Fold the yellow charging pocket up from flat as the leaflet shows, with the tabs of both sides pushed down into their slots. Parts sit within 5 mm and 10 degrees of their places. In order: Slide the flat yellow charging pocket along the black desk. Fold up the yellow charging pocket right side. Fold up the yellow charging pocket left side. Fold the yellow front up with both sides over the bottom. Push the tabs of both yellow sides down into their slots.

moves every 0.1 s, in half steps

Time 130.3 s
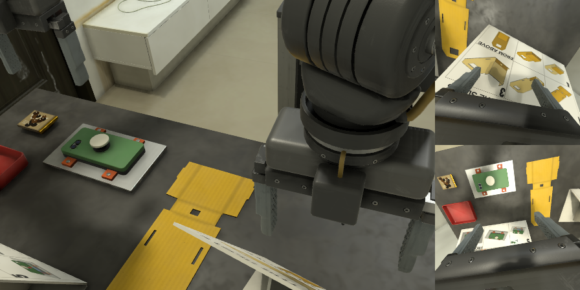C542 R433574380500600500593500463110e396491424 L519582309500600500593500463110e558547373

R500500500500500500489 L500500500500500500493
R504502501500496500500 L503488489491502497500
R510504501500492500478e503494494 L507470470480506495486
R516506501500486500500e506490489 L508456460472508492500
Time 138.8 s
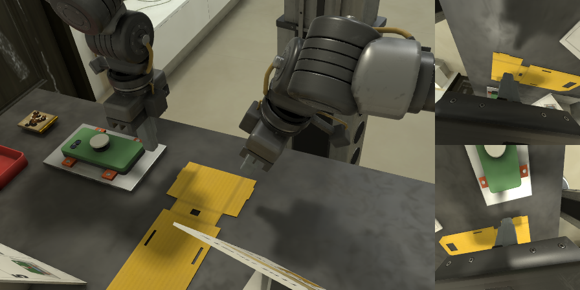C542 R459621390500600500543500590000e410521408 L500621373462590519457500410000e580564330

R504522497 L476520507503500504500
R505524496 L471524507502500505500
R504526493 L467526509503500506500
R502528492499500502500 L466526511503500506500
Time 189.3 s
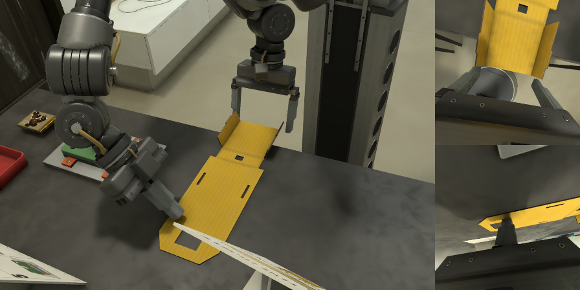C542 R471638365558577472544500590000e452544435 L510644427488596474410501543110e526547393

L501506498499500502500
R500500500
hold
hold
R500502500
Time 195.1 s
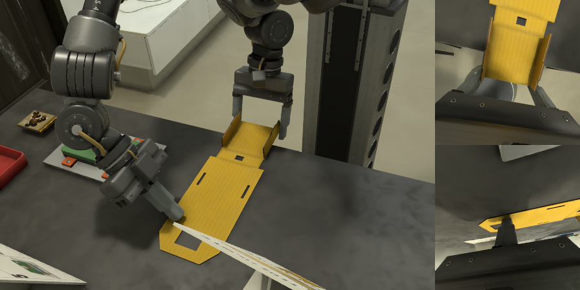C542 R471638365558576472543500590000e456546434 L508644422488596474410500543091e528547389

L499502497500500500500
hold
hold
hold
L499496497500500500506
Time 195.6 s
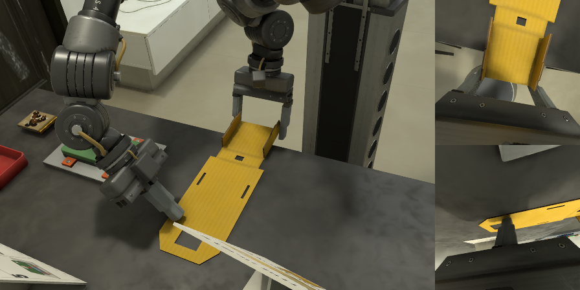C542 R471638365558576472543500590000e456546434 L508644422487596473410500543091e528547389

L499490497
L499484497503500499500
L497478496
L498474495
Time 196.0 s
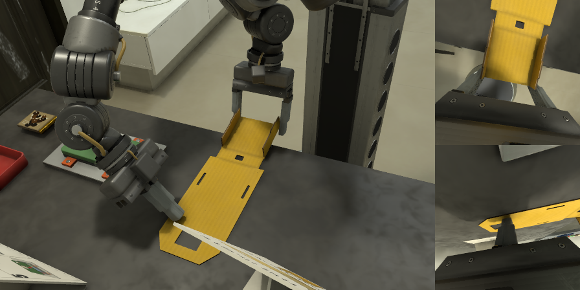C542 R471638365558576472543500590000e456546434 L508641422488596475410500543091e527545387

L498470495
L498468492501500498500
L494464490
L493464487503500499500
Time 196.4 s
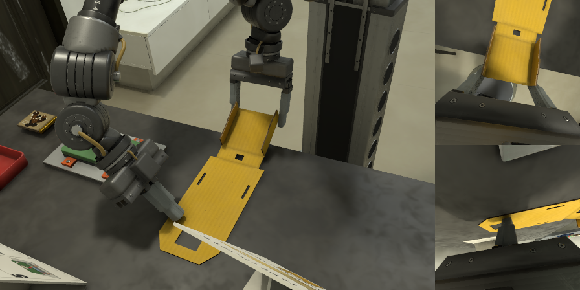C542 R471638365558576472543500590000e456546434 L507634420488596475410500543091e526541385

L491466483e484456487
L489466482e479446488
L488466480501500498500e484452487
L488470480e495464481
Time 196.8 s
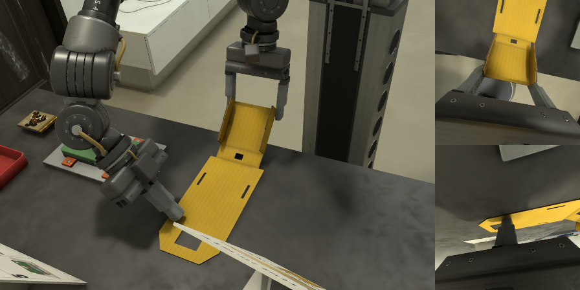C542 R471638365558576472543500590000e456546434 L506627417489597476410500543091e523532382

L488472477
L487474474502500501500
L487476474
L487476474
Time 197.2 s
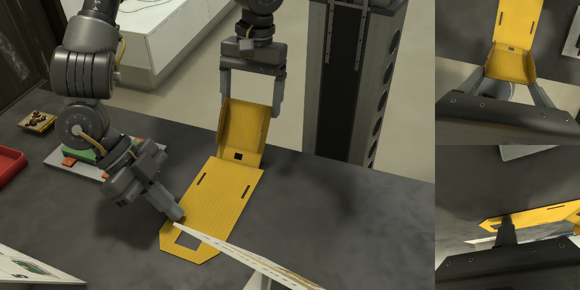C542 R471638365558576472543500590000e456546434 L504622413489597478410500543091e524526377

L487480474501500498500
L487482474e503474483
L490486476e501472487
L493492484e497482496
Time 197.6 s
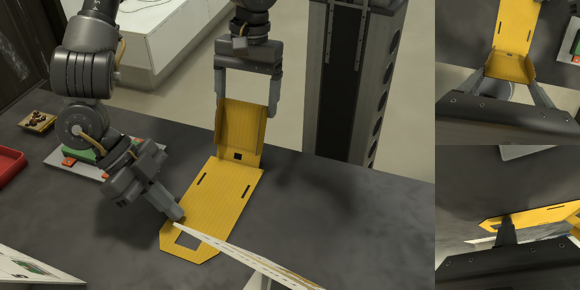C542 R471638365558576472544500590000e456546434 L502618408490597478410500543091e525521374

Le497492501
hold
hold
L495496488
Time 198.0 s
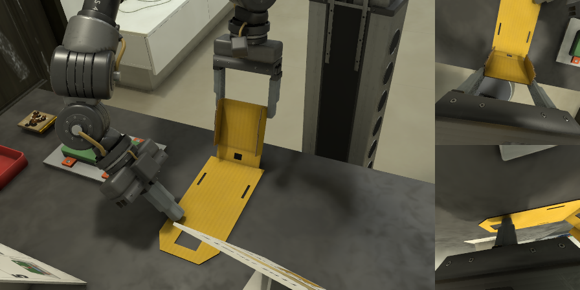C542 R471638365558576472544500590000e456546434 L501618408490597478410500543091e525521374

L491494479
L486492472502500501500
L484490468503500499500
L480492466
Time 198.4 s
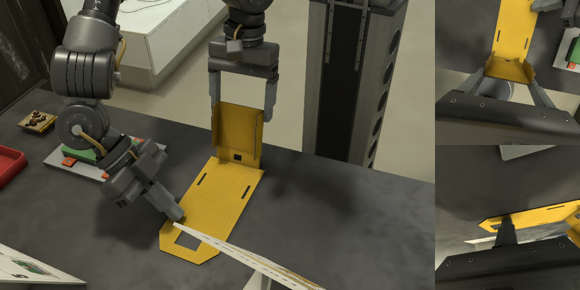C542 R471638365558576472544500590000e456546434 L499616403490597480410500543091e527518370

L480492466
L478496465503502499500
L478498465
L481500464503502499500
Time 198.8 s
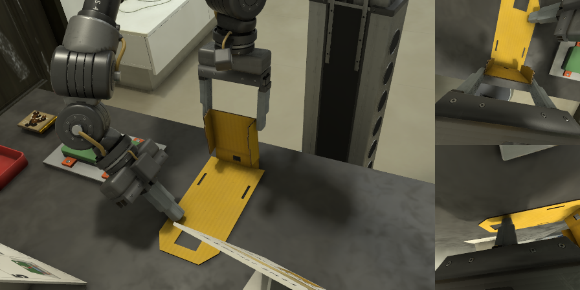C542 R471638365558576472544500590000e456546434 L496615396492598481410500543091e530516366

L483502465
L483504465502500501500
L482506467503500499500
L483508470
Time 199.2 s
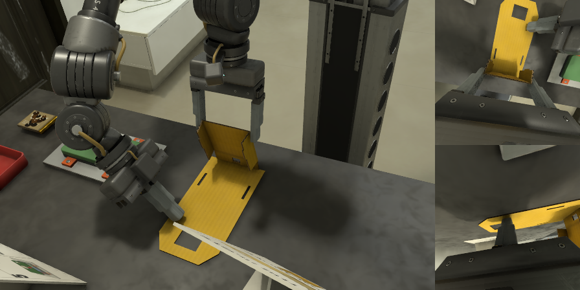C542 R471638365558576472544500590000e456546435 L493616390493598483410501543091e532516363

L483510470502502501500
L484512471502502501500e507498492
R501516503 L485512473502502501500e506500494
L487512479502502501500e505502496
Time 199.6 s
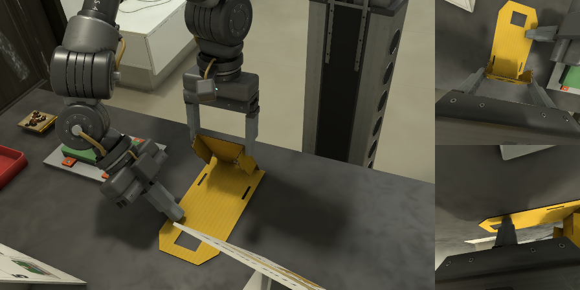C542 R471638365558576472544500590000e456546435 L491618385494599485410501543091e533516362

L489512482502500501500e504502497
L491508488e504504497
Le504504497
hold
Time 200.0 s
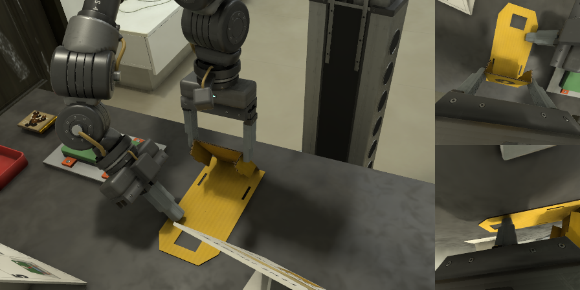C542 R471638365558576472544500590000e456546434 L490620383494599485410501543091e534517362

hold
L499500502501504503500
L504500505501506503500
L505500507
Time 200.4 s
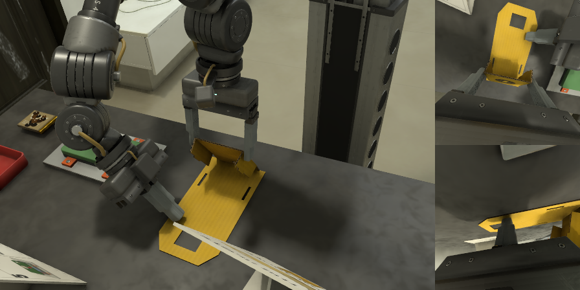C542 R471638365558576472544500590000e456546434 L490619384493599485410500544091e534517362

R501516503 L503502506
L503506504
L501508503504502497500
L500514500
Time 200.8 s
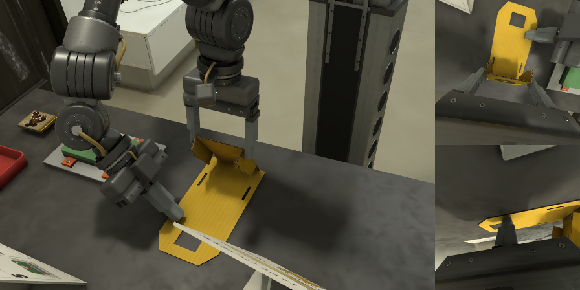C542 R471638365558576472544500590000e456547434 L490619384493599486410500544091e534517361

L497518496504502497500
L497522494504502497500
L494526490
L494528490505500498500
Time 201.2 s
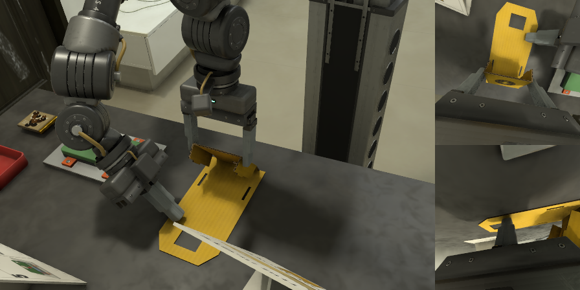C542 R471638365558576472544500590000e456547434 L489621382494599487411500545092e534518362

L496528491505500498500
L497528494
L497530494504500497500
L497530494506500497500
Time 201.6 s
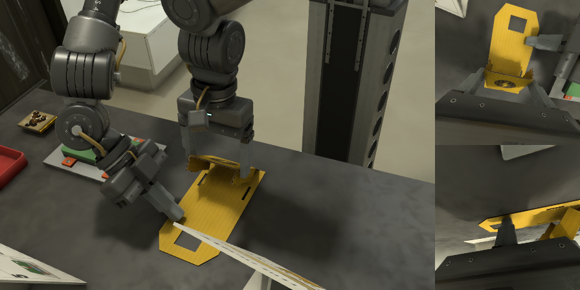C542 R471638365558576472544500590000e456546434 L488625379494599489411500545092e535521362

L496532495
L497530496
L498528499504502497500
L498528499
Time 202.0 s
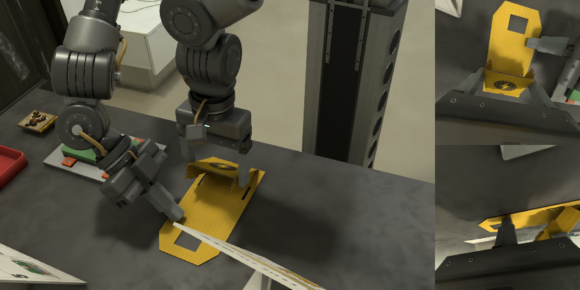C542 R471638365558576471544501590000e456547434 L487629378495599491411500545091e535523363

L499526497504500497500
R501518503
hold
hold
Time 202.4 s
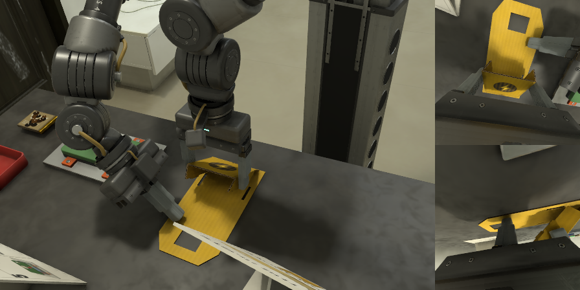C542 R471638365558576471544501590000e457547434 L487630378496600492411500545091e535524364

L498512499503500499492
L498510499
L498508499
hold
L498508499500500500500
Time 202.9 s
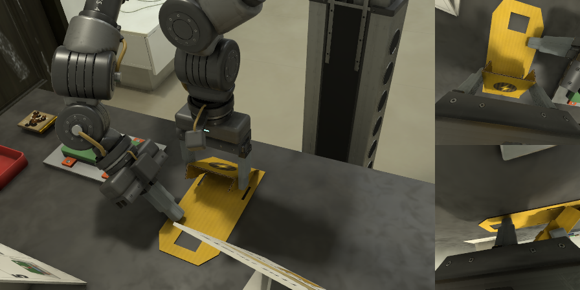C542 R471638365558576471544500590000e457547434 L487630378496600492411500545090e535524363

L498506499
L500506500503500499500
L502504501
L503502504504500497500
L503502506506500497500
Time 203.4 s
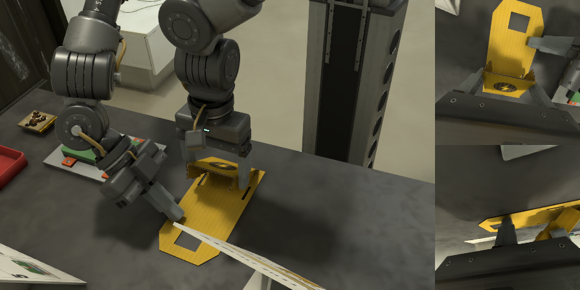C542 R471638365559576472544500590000e457547434 L488630378496600493411500545090e535524363

L503502506507500495500
R501516503 L504502509509500496500
L504502509
L506502510506500497500
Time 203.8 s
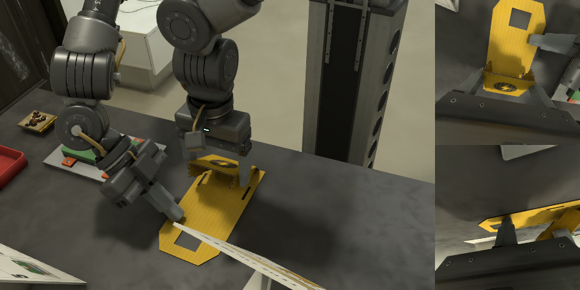C542 R471638365558576472544500590000e456546434 L488629379498600496411500545090e535524363

L506504510506500497500
L506504510506500497500
hold
hold
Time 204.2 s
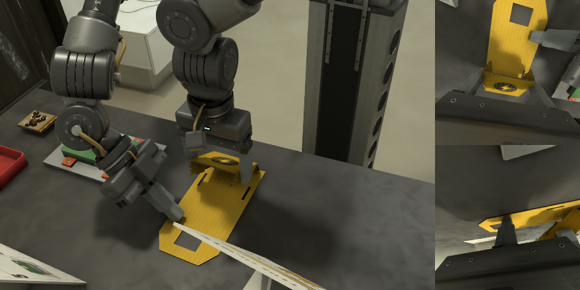C542 R471638365558576472543500590000e456546434 L489629380499600498411500545090e535524363

hold
L504506505504500497500
L505506507505500498500
L506506510506500497500
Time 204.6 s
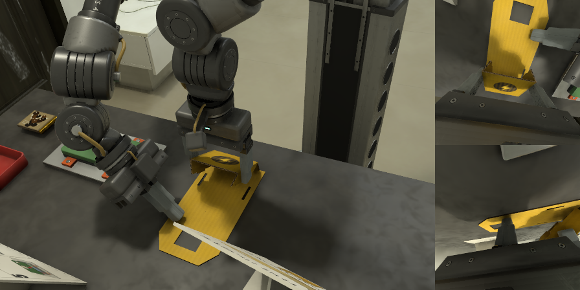C542 R471638365558576472543500590000e456546434 L489629381500600500411500545090e535524363

L506506510
L504508509505500498500
L505510507
L503512506504500497500
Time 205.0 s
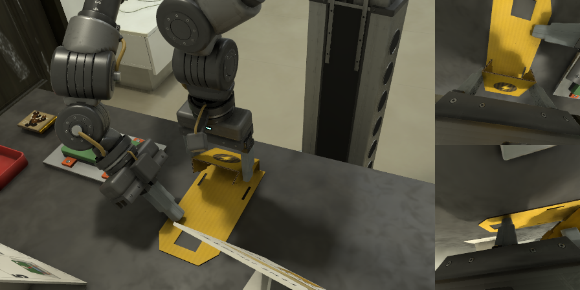C542 R471638365558576472543500590000e456547434 L490629382501600502411500545090e535525363

L503516504
L501518503503500499500
L502520501
L502520501
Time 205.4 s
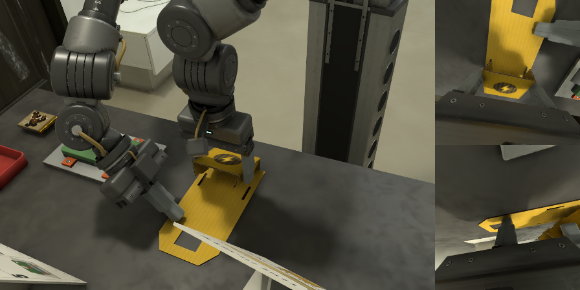C542 R471638365558576472544500590000e456547434 L490632383502600503411500545090e535526364

L501520498
L501520498
L502518497
L501516498
